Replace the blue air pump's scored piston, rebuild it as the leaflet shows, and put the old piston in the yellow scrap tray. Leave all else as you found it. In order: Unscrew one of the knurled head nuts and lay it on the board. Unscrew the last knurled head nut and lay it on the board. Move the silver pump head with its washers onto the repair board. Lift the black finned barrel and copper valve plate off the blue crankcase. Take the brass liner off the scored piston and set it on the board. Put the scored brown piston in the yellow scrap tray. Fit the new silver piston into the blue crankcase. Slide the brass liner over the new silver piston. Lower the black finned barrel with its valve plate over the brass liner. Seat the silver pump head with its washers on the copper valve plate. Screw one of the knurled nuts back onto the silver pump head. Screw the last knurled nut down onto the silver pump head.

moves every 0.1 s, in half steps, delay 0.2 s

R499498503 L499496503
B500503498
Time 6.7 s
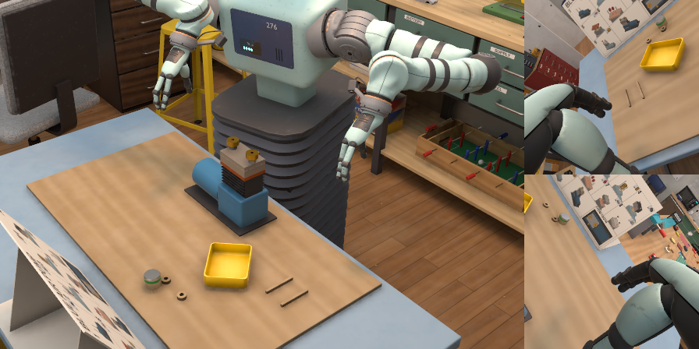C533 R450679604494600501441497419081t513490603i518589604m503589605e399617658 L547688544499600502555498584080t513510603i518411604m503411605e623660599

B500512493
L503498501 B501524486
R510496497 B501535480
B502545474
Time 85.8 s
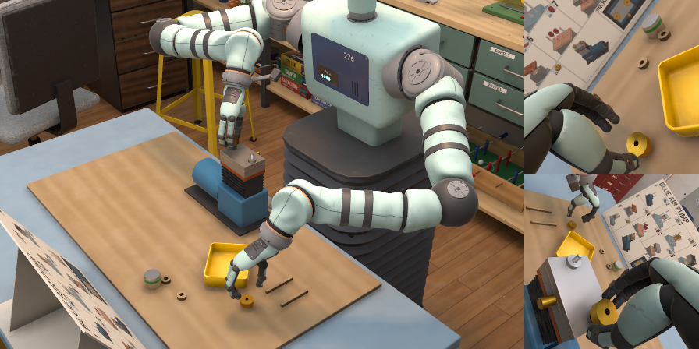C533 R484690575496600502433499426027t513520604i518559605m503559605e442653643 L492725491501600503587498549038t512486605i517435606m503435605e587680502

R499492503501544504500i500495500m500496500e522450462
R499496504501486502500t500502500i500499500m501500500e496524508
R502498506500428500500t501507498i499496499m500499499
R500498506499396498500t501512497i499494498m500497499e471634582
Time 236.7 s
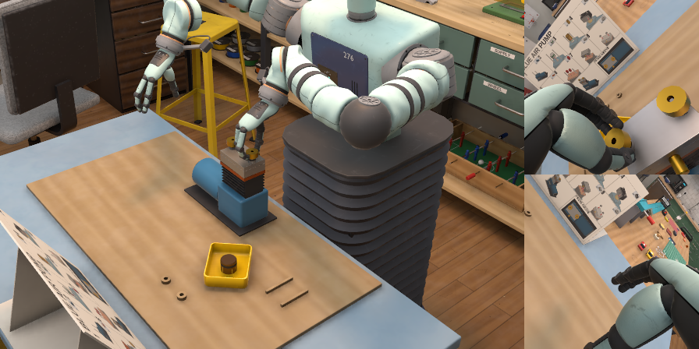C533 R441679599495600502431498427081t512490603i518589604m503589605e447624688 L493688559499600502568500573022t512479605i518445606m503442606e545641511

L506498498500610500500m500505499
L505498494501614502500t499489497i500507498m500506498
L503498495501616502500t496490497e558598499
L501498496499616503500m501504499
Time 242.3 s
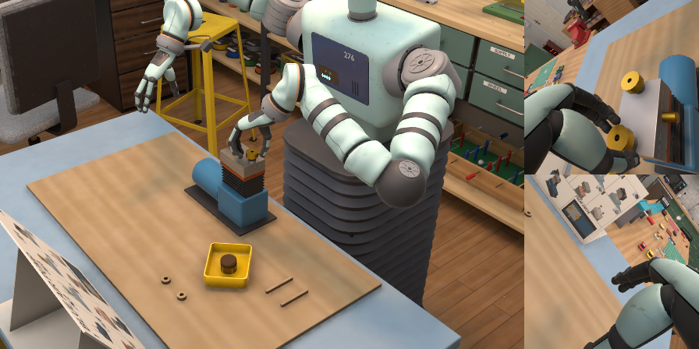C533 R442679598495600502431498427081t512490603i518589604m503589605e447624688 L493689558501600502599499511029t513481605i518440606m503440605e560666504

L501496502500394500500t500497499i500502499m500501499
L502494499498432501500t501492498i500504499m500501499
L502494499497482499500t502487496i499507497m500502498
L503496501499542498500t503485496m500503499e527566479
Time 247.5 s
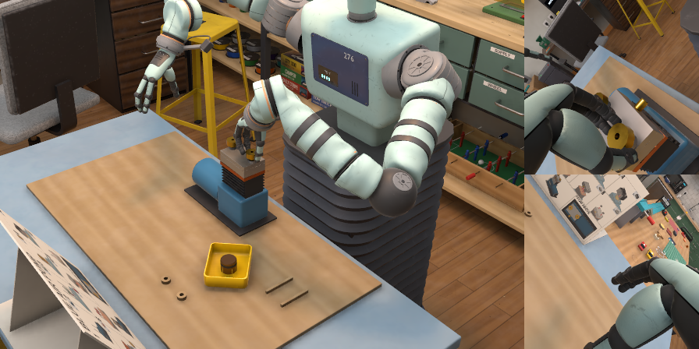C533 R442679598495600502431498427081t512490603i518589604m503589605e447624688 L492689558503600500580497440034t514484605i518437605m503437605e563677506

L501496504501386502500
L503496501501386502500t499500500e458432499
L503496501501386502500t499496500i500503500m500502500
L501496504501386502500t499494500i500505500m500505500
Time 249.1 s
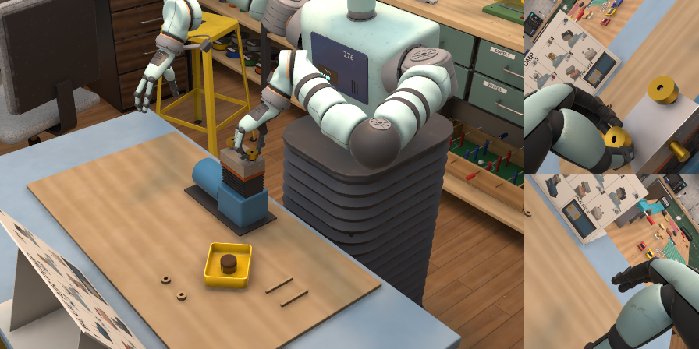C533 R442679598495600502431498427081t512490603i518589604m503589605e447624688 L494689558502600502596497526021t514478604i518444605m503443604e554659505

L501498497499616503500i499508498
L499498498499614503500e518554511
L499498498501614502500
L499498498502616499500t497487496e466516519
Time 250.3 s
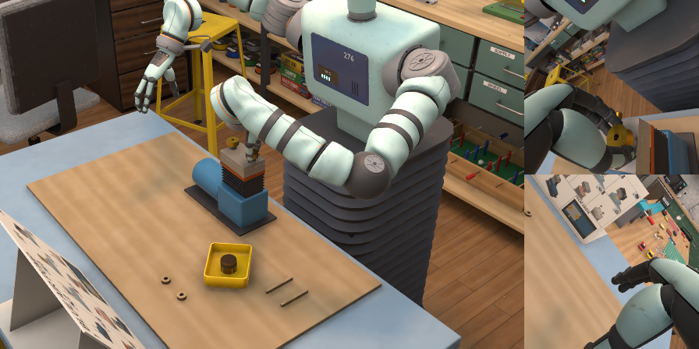C533 R441679598495600502431498427081t512490603i518589604m503589605e447624688 L492689559501600498487499401023t515479604i518442605m504443605e549672511

L504496499500388500500t500502500i500498500m500497500e561528481
L504496501501388502500t500504500i500496500m500496500
L503498503501386502500t499504500e543496483
L503498501503386501500m500497500
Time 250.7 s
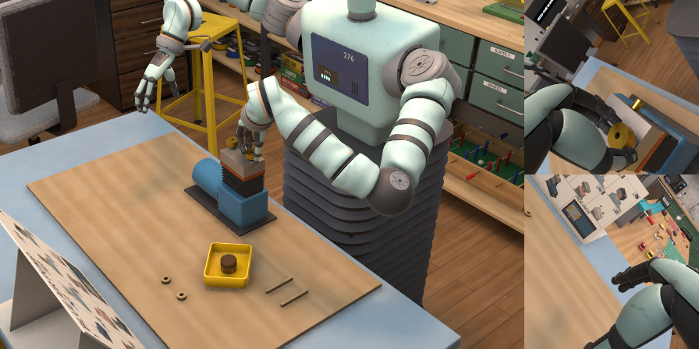C533 R442679598495600502431498427081t512490603i518589604m503589605e447624688 L492689558502600499572498431031t514482604i518439605m504439605e562678506

L503496501503388501500e496462489
L501496504501388502500t499494500i499505500m500504500
L501496504501386502500t499494500
L501496504503386501500i500505500
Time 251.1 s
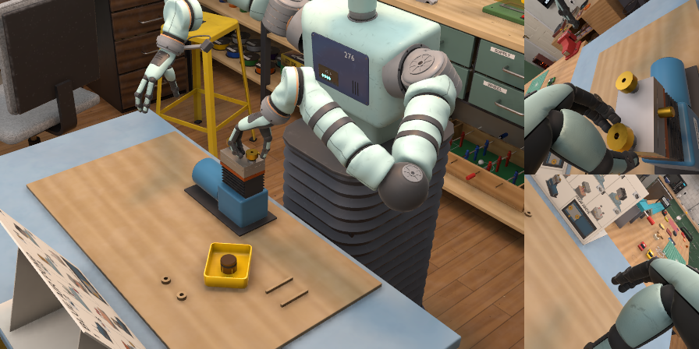C533 R442679598495600502431498427081t512490603i518589604m503589605e447624688 L493690558502600501600498500033t513484604i518438605m504438605e562669504

L501496504500388500500t500496500i500505500m500504500
L502494499498412501500t500501500m500504500
L502494499498454501500t500498499i500502499m499500500e466446525
L503496501499512498500t501492498i500504498m500500499
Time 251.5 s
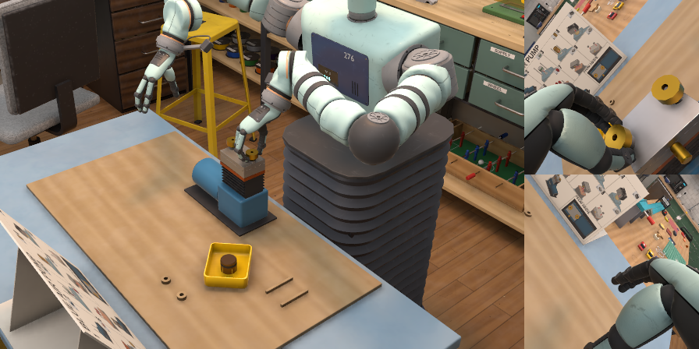C533 R441679599495600502431498427081t512490603i518589604m503589605e447624688 L494689558498600502568500573025t512481605i518444606m504444605e546643510

L504498501501572497500t502486497i500507498m500501499
L506498498502604499500t501486497i499507498m500504499
L505498496501614502500
L503498497499616503500i499508498m500504499e569606493
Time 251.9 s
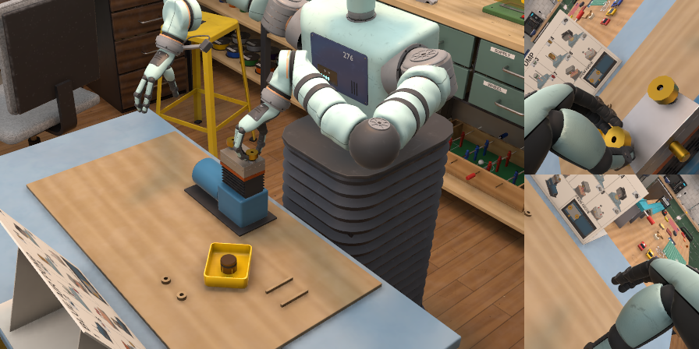C533 R441679598495600502431498427081t512490603i518589604m503589605e447624688 L494689558501600503593498537021t514478604i518444605m504443605e554659505

L501500496499616503500
L499500496500614500500t498489497e520556511
L499498496500614500500
L499500496502616499500t496488497e468516518
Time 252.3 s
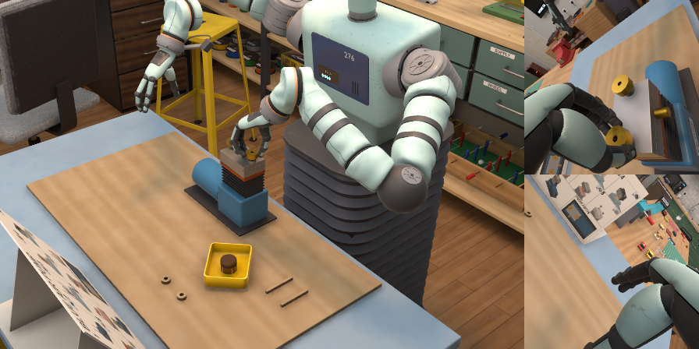C533 R442679599494600502431497427081t512490603i518589604m503589605e447624688 L493689558503600500588498452021t515478604i518444605m503444605e564676505

L499500498502616499500
L497498499501616502500
L497498499500616500500e429468526
L498498501500588500500t498494499i500504499m500502500
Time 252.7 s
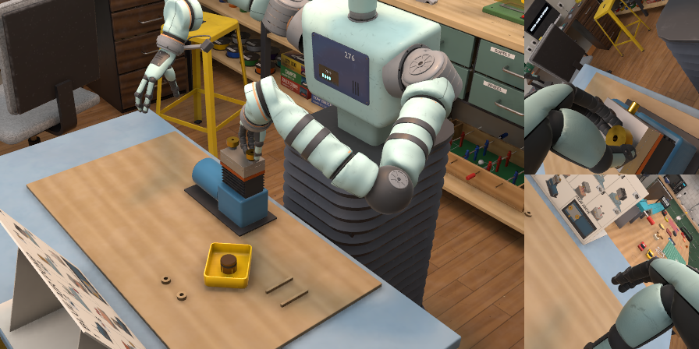C533 R442679598494600502431498427081t512490603i518589604m503589605e447624688 L493689559502600498518498402021t515477604i518444605m503444605e555676509

L496498501500540500500t501500500i500501500m500501500
L499498503500482500500t500501500i500499500m500499500
L501498502500428500500t500502500i500499500m500498500
L502498499500398500500t499502500i500498500m500497500e561536479
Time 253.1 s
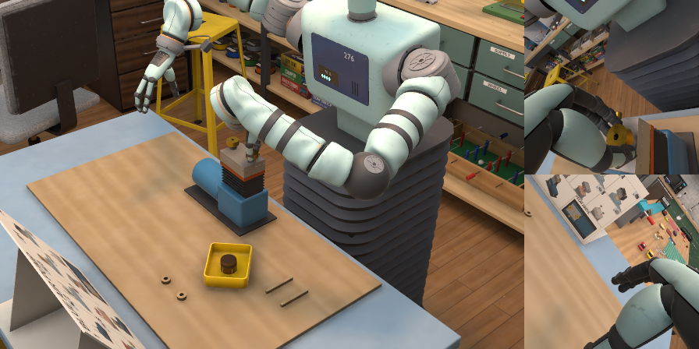C533 R441679598495600502431498427081t512490603i518589604m503589605e447624688 L492689559501600498488498401023t515479605i518442606m503443605e549673511

L504498501501388502500t500502500i500498500m500496500
L504496501501386502500t499504500i499495500m500496500e557514480
L503496501503386501500i500496500
L503498501503388501500t499503500e522480485
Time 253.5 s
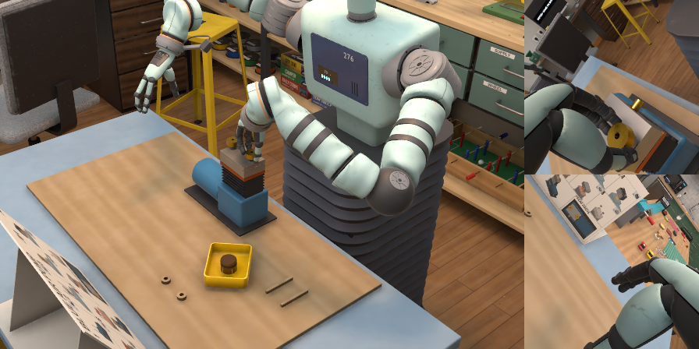C533 R442679598495600502431498427081t512490603i518589604m503589605e447624688 L492689558503600499573497431031t514482605i518438606m503439605e562678506

L503498501501388502500m500499501
L501496502501386502500t499494500i500506500m500504501e469442495
L501496504503386501500i500506500m500505500
L501496504501388502500i500506500m500506500
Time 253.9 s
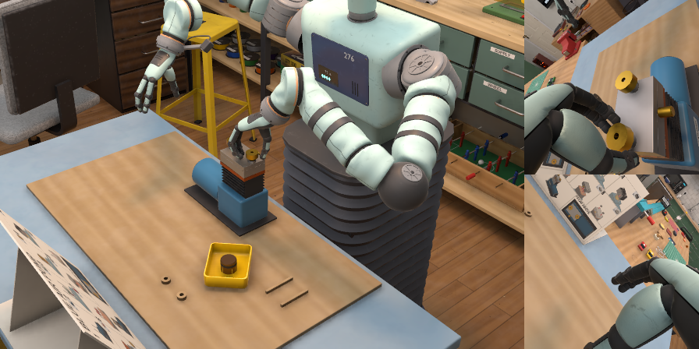C533 R442679598495600502431498427081t512490603i518589604m503589605e447624688 L493690558502600502599498511030t513482605i518439606m503439606e562669504

L501494504500388500500t500499500i500501500m500501500
L500494500500410500500t500495498i500503499m500501499
L502494499498454501500t501490497i499506498m500502498
L504496501499512498500t502485496i499508497m500504498e506526494
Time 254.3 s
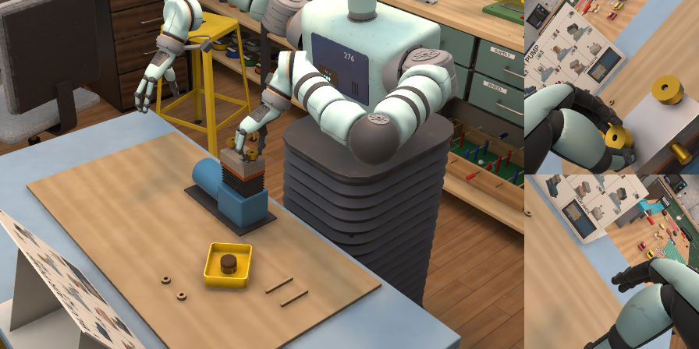C533 R441679598495600502431498427081t512490603i518589604m503589605e447624688 L494690558499600503570499571025t512480605i518443605m503442605e546644510

L504498499501572497500
L503498497499604498500t501490498i500506499
L505498496498614501500t500489497
L504500499500616500500t498487497i500507499e569606493
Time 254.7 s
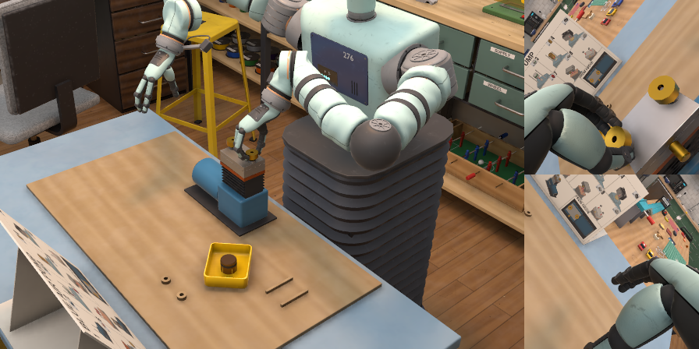C533 R442679598495600502431498427081t512490603i518589604m503589605e447624688 L494689558501600502593498537021t515478604i517444604m503444604e554659505

L501500497500616500500i500509498m501503500
L499500498501616502500t497488497
L499500498501616502500e492536515
L499498498502616499500
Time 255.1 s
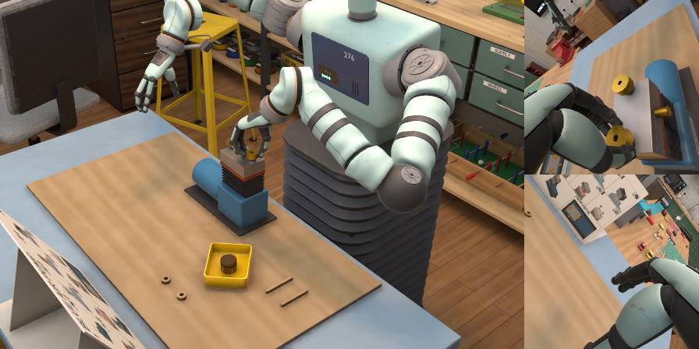C533 R442679599494600502431497427081t512490603i518589604m503589605e447624688 L493689558502600500588498452021t514478604i518444605m504444605e564676505

L499500498502616499500e448498522
L497500499500616500500
L498498501499616498500e429466526
L498498501500590500500
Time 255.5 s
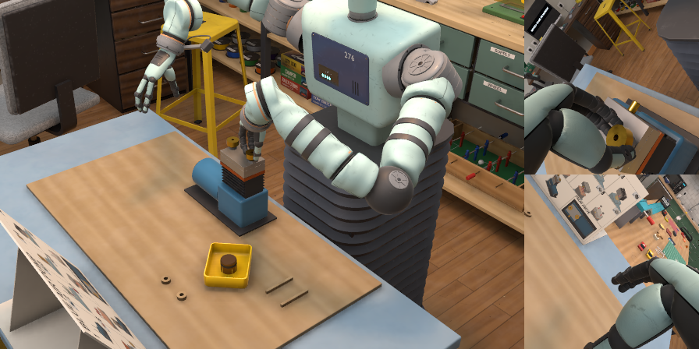C533 R442679598494600502431498427081t512490603i518589604m503589605e447624688 L493689559501600498507498400021t514478604i519444605m504444605e555676509

L498498501502542499500
Lt496488496m500504498
L501498502500502500500
hold
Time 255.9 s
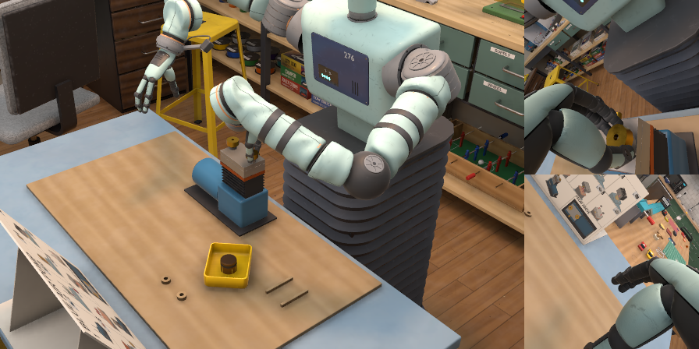C533 R442679598494600502431498427081t512490603i518589604m503589605e447624688 L493689559501600498478499402021t513477604i519444605m504444605e548672512

L500498500500500500500
hold
hold
hold
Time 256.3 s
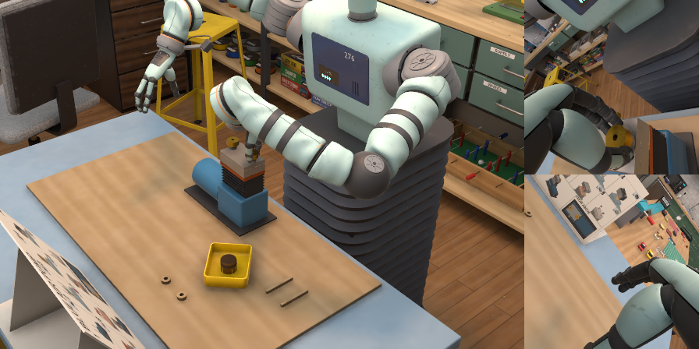C533 R442679598494600502431498427081t512490603i518589604m503589605e447624688 L493689559501600498478498402021t512477604i519444605m504443605e548672512

L499498503500498500500t499493498i499505498m500503499
L497498503500490500500t500499500i500501500m500501500
L499498503500450500500t500501500i500499500m500499500
L499498503500408500500t500501500i500499500m500498500e553536481
L501498502501392502500t500502500i500498500m500497500
